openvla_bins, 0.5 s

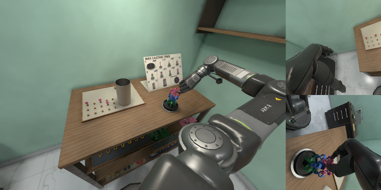R 246 -24 619, -42 45 79, -62 49 -61, 7, tips 15 32 124, 16 62 126, 6 45 63, -10 43 56, -22 42 51. L -283 -55 71, -6 77 63, 75 45 -48, 96, tips 15 12 123, 21 -106 124, 4 -106 125, -13 -107 122, -28 -104 102. Head -49 37. Camera 531, 6 -77 -64

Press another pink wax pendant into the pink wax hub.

128 125 125 128 128 128 0 128 128 128 128 128 128 128 128 128 128 128 128 128 128 128 128 128 128 128 128 128 255 128 128 128 128 128 128 128 128 128 128 128 128 128 128 128 128 128
